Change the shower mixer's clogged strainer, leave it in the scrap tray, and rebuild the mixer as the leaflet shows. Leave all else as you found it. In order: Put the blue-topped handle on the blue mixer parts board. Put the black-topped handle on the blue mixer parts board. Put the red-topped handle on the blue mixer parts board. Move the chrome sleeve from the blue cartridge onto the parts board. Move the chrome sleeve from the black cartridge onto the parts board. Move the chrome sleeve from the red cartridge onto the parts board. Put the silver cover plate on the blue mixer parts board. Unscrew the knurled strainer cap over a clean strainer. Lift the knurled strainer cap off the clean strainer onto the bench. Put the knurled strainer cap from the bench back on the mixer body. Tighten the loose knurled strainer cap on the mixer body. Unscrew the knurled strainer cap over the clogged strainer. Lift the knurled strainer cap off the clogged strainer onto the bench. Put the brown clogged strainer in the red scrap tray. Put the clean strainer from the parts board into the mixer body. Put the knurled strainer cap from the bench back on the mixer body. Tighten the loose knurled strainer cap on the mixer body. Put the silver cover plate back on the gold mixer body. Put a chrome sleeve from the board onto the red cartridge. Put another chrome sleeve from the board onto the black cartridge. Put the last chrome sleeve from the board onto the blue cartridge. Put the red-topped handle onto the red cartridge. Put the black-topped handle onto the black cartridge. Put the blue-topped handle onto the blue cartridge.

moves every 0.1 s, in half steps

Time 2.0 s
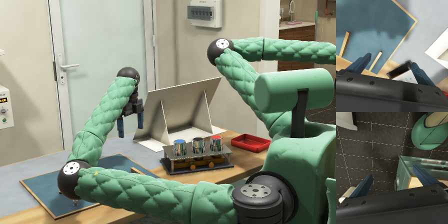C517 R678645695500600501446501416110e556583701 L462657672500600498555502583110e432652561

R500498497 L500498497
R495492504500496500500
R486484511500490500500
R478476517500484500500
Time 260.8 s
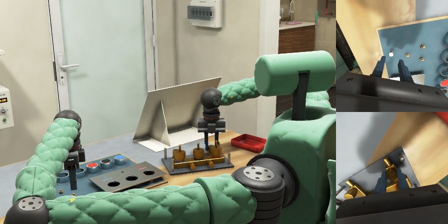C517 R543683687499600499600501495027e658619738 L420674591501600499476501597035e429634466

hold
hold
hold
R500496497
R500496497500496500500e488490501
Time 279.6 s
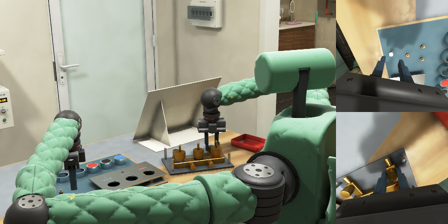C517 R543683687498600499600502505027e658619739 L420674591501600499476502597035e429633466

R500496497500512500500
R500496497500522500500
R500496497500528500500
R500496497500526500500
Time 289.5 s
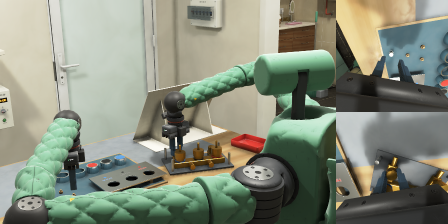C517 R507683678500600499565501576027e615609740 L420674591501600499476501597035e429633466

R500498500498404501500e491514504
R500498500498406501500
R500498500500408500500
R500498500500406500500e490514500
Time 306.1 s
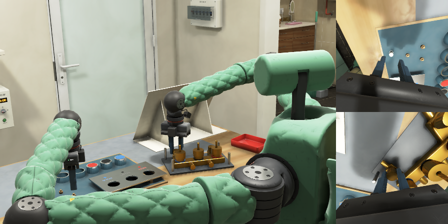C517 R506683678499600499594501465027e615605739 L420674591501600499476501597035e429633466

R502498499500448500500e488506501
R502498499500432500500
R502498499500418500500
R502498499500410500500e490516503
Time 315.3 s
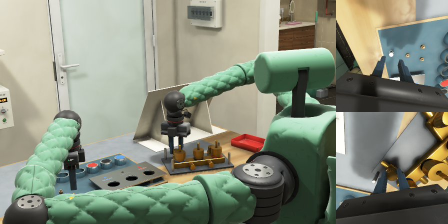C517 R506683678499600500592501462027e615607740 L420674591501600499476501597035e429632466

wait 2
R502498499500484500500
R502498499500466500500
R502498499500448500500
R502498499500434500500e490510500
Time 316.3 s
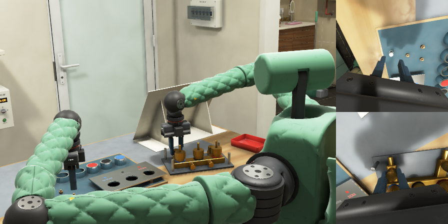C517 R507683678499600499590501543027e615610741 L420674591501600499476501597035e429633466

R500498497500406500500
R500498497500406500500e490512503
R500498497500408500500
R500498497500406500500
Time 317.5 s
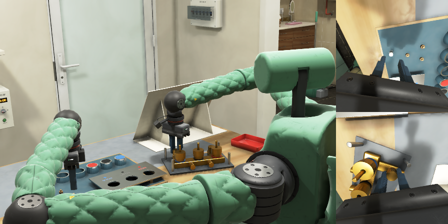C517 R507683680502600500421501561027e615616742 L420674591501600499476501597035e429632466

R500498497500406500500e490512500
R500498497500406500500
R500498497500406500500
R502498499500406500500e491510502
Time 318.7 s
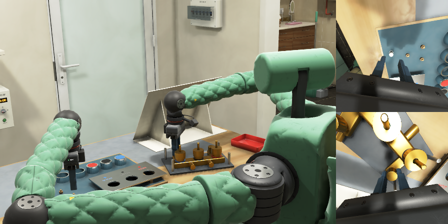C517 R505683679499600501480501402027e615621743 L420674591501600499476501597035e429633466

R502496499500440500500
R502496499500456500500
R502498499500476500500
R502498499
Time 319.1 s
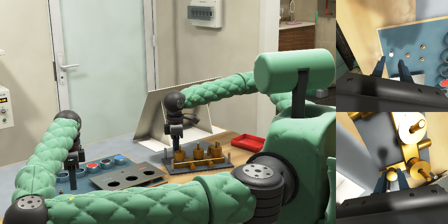C517 R505683679499600501513501401027e615622743 L420674591502600499476501597035e429633466

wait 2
R502496499
R502494499
R502492499
R502490499
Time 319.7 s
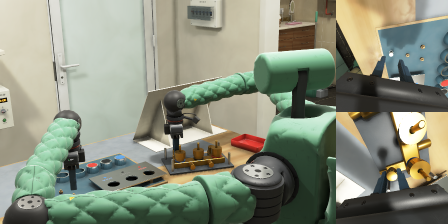C517 R505683679499600501513501401027e615622743 L420674591501600499476501597035e429633466

R502488499
R502486499
R503486500
R503484500
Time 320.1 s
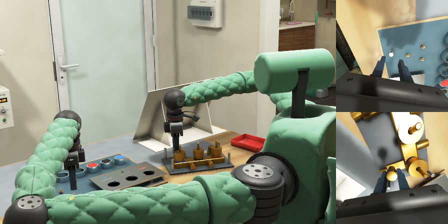C517 R505680679499600501513501401027e615621743 L420674591501600499476501597035e429633466

R502484499
R500486497
R502490499
R502494499
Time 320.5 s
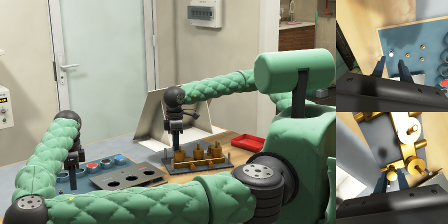C517 R505678678499600501513501401027e615620742 L420674591501600499476501597035e429633466

hold
hold
R503486500500498500500
R506476501
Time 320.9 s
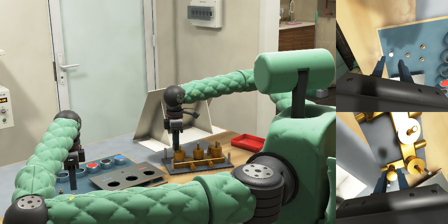C517 R505677679499600501514501401027e615620742 L420674591502600499476501597035e429633466

R519474505500496500500
R535480513500494500500e530496502
R549488518500494500500
R553494520500494500500
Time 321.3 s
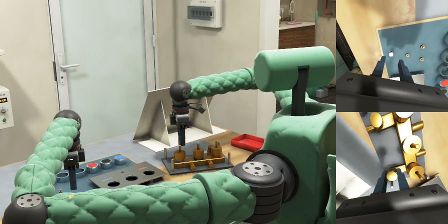C517 R512674681499600501517501402027e622619743 L420674591501600499476501597035e429631466

R556506520500494500500
R550514522500494500500
R538530516500494500500
R523544510502494499500
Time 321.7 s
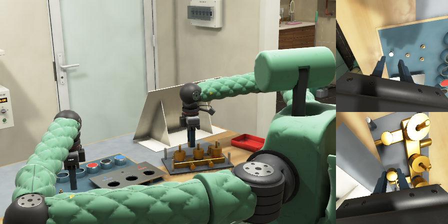C517 R521678685499600501522501402027e634623743 L420674591501600499476501597035e429632466

R512550503502494499500
R507546500500494500500e496516501
R503536498500496500500
R502526496
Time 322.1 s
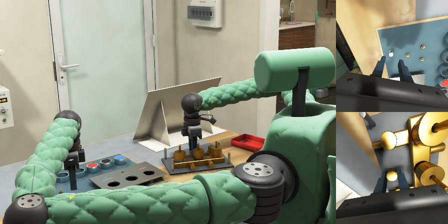C517 R522688686499600501525501403027e636627743 L420674591501600499476501597035e429632466

R502512496500498500500
hold
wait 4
R502498499
R502500499
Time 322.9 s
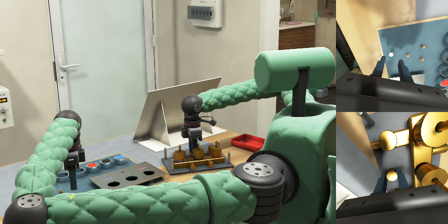C517 R522689685499600501526501403027e635628743 L420674591501600499476501597035e429632466

R502502499
R502502499
R502502499
R502498499
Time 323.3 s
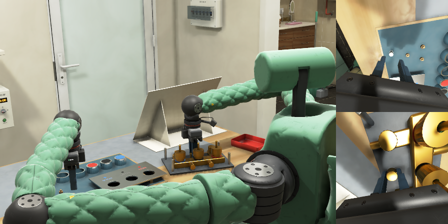C517 R522690686499600501526501403027e636628743 L420674591501600499476501597035e429632466

hold
hold
hold
hold
hold
hold
R500500497
R500502497
hold
hold
R502498499
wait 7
R502498499500500500515
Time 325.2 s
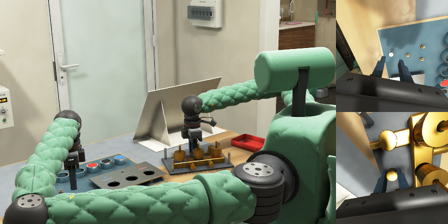C517 R522690685499600501526501403027e635628743 L420674591501600499476501597035e429632466

R502498499500500500511
hold
hold
hold
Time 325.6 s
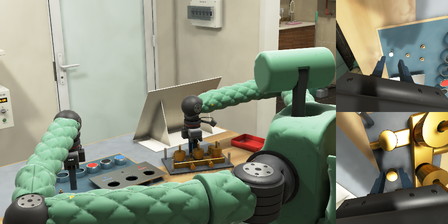C517 R522690686499600501526501403038e635628744 L420674591501600499476501597035e429632466

hold
R502494499
R502484499 L500502497
R503470498 L502506496
R503456498 L501510494
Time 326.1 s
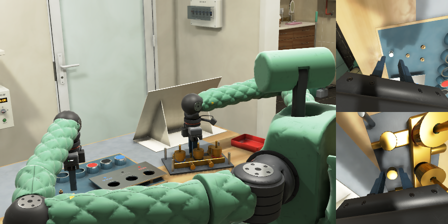C517 R523687686499600501526501403038e636627743 L420675591501600499476501597035e429632465

R499448496 L501512494
R483446491 L501514494
R465454484 L501516494
R447470477e429476499 L500516497
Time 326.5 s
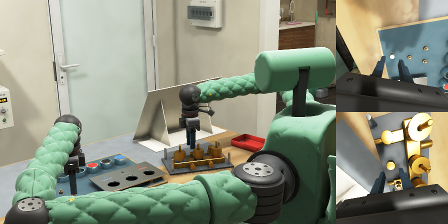C517 R519677684499600501526501403038e631623743 L420678590501600499476501597035e429634464

R439486473 L500516497
R442494474 L502516499
R450500478 L503512498
R468510484 L504510499
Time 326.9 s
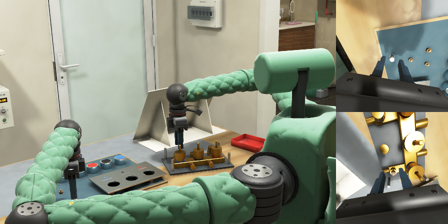C517 R507676679500600501526501403038e617620743 L419682590502600499476501597035e429636464

R487518493 L502506499
R498512497 Le497498510
R502504499e490502500
hold
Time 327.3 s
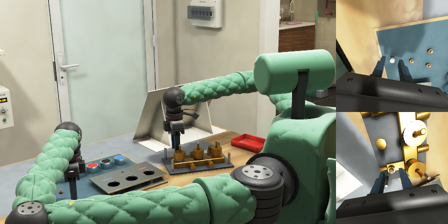C517 R505679678499600501526501403038e614621743 L419684590501600499476502597035e429635464

hold
hold
hold
R503502500 L503500500
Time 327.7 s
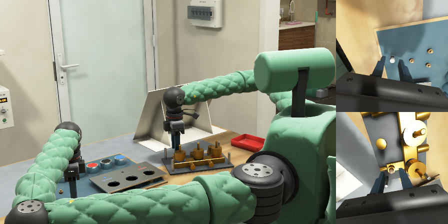C517 R505679678499600501526501403038e614621743 L419684590502600499476501597035e429635464

R503506500 L504506502
R501510502 L504508502
R501510502 L503508500
R501508502 L503506500
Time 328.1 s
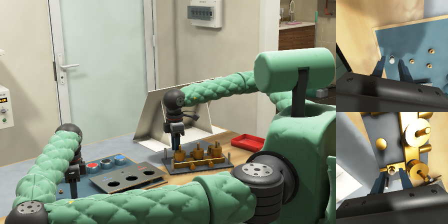C517 R505681678499600501526501403038e614622743 L420686590502600499476501597035e429635464

R503504500 L502504499
hold
R502500499 L502498499
R502498499500500500497 L503498500500500500497
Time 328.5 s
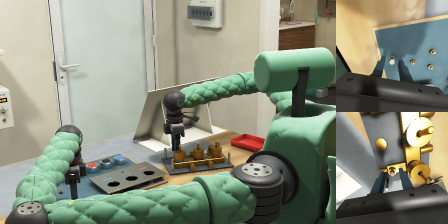C517 R505682679499600501526501403038e615622743 L420686590502600499476501597035e429636464

hold
hold
R502498499501500502497 L502496499500500500497
hold
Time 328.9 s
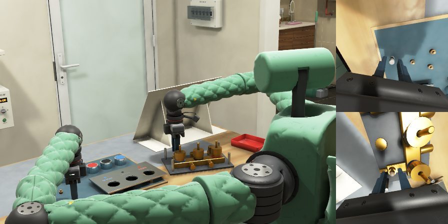C517 R505682679499600501526502403032e615622743 L420687590502600499476502597029e429636464

R503498500500500500497 L502496499500500500497
hold
R502496499500500500497 L500498500500500500497
hold
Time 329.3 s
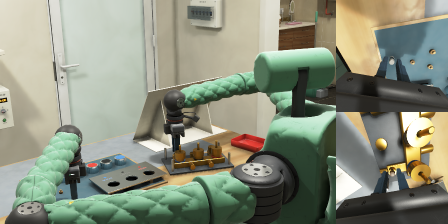C517 R505682679499600501526501403026e615622743 L420687590502600499476502597023e429636464

R502498499500500500497 L502496499501500502497
hold
R502498499500500500497 L502496499500500500497
R502496499 L503498500
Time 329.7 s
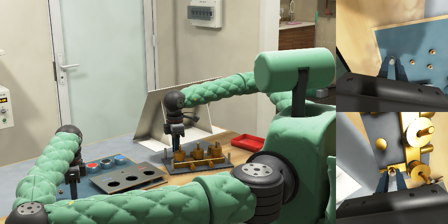C517 R505682679499600501526501403020e615622743 L420686590502600499476501597017e429636464

R502496499500500500497 L503498500500500500497
hold
R502498499500500500497 L502496499500500500497
hold
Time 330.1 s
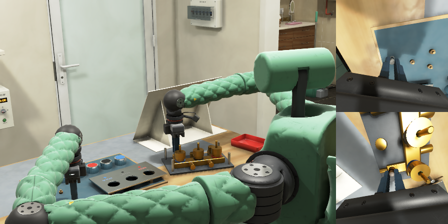C517 R505682679499600501526501403014e614622743 L420686590502600499476501597013e429636464

R503498500500500500497 L502498499500500500497
hold
R502498499500500500497
L502496499500500500497
R502498499500500500497
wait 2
R503496500
L503494500
R503492500 L503492500
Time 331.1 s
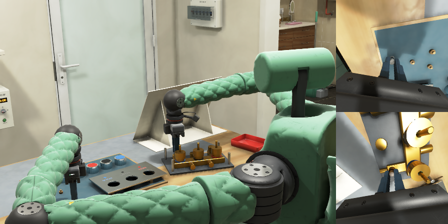C517 R505682679499600501526501403013e615622743 L420686590502600499476501597013e429636464

R503490500 L502490499
R503488500 L502490499
R502488499 L502488499
R502486499 L503486500
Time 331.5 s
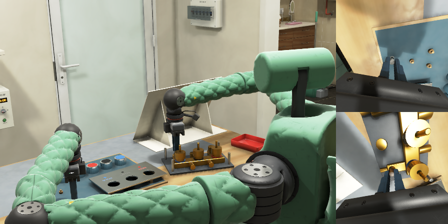C517 R505680679499600501526501403013e615622743 L420685590502600499476501597013e429635464

R502486499 L502484499
R502484499 L502484499
R502484499 L502484499
R503486500 L503486500
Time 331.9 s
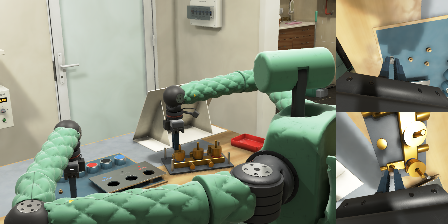C517 R505678679499600501526501403013e615621743 L420682590502600499476501597013e429635464

R503486500 L502486499
R502486499 L502486499
R502486499 L502486499
R502488499 L503488500
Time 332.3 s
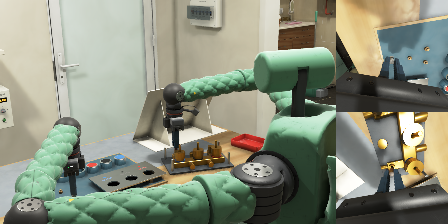C517 R505675679499600501526501403013e615620743 L420680590502600499476501597013e429634464

hold
hold
hold
R503488500500502500500e494492499 L502486499
R503476500500504500500 L502474499
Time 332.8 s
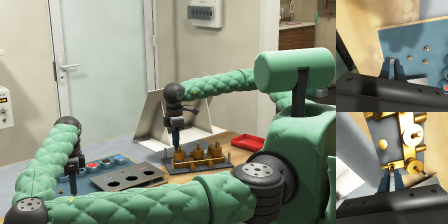C517 R505674679499600501525501403013e615619742 L420679590502600499476502597013e429633465

R506464501501506502500 L503464500
R511462501501508502500 L504462502
R524466509500508500500 L509454508
R538474516500510500500 L517452512
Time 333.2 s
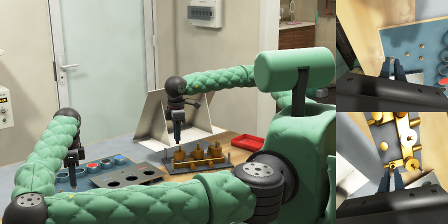C517 R507667680499600501520502402013e618617742 L420671591502600499476501597013e429630466

R550484522500510500500 L528456524
R558492526500512500500 L536464533
R565498529500512500500e568512500 L543476543
R568498529500512500500 L548486549
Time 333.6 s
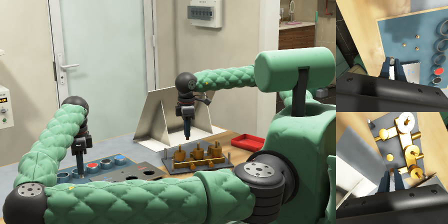C517 R518666685499600501512502401013e631618743 L427664597502600499476501597013e427627473

R570496532500514500500 L553494553
R570496532500514500500 L556496553e486492567
R573496532500516500500 L559498558
R574496531499516498500 L561496559
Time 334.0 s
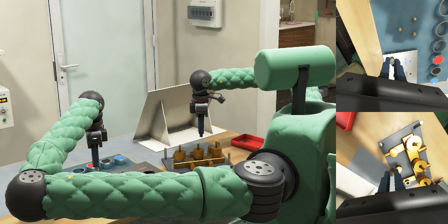C517 R533665692498600501502501400013e650622741 L438663609502600499476501597013e424625485

R576498533499516498500 L559500561
R576494533500516500500 L560496562e493492583
R580494535502516499500 L563496563
R581494534502516499500 L566494560
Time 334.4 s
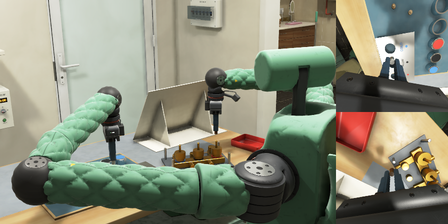C517 R549666700499600501490501400013e670629736 L451663623502600499476502597013e423623501

R577494532500516500500 L566496560
R577496534500516500500 L566500563
R575498536502516499500 L563500563e505492589
R575498536502516499500 L564500564
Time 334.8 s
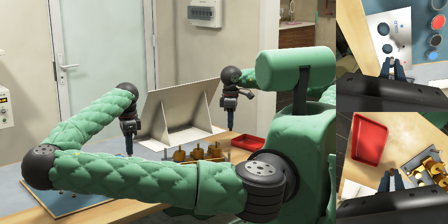C517 R565665708499600501479501402013e688635729 L465663636502600499476502597013e423622518

R572498531500514500500e565534463 L563498563
R569500530500514500500 L562498561
R565506529502514499500 L561496559e519494587
R562514525502514499500 L562496561
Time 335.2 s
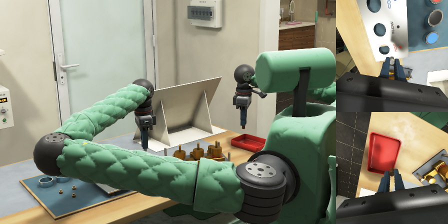C517 R579666715499600502469501405013e703642720 L478663650502600499476502597013e426620536

R550530519499512498500 L561498557
R535540513499512498500e532520473 L557500555
R520550507500512500500 L554498554
R510550503503510500500 L553498553
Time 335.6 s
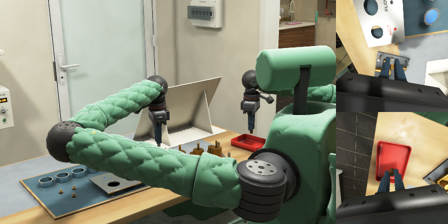C517 R587674719499600501460501408013e711646713 L490663662502600499476502597013e430618551

R506550498502508499500 L552498551
R500540497500508500500 L551494549
R499532496500508500500 L547500545
R502524496 L544508542
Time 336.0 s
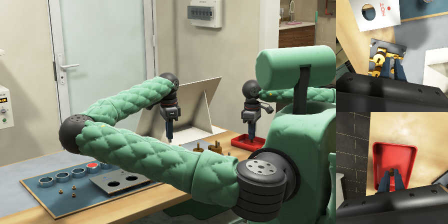C517 R588684719500600501455501411013e713647711 L500664673502600499476502597013e436618565

R502512496501502502500 L533520530
L526532521
L513538510
L505538504
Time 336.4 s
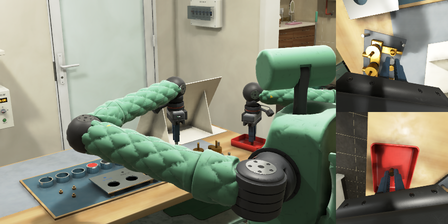C517 R588686719500600502454501411013e714647711 L506670679502600499476502597013e439621572

L502534499
L502526496e503512508
L502512496
L502502496
